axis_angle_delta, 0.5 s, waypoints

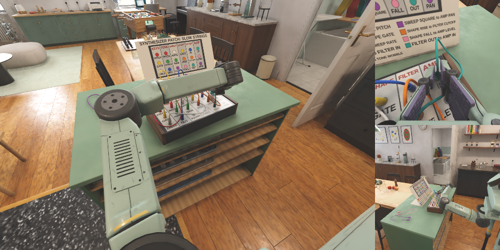R 784 -439 92, 73 -25 -64, -33 -94 0, 10. Base. Head -26 43. Camera 231 -36 471, 66 -32 -68, -44 -90 0

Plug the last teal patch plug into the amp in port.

position: 0.0 0.0 0.0; rotation: 0.74 0.67 0.06 0.5; gripper: 2.5
base: 0.0 0.0 0.0
head: 0.2 -0.1
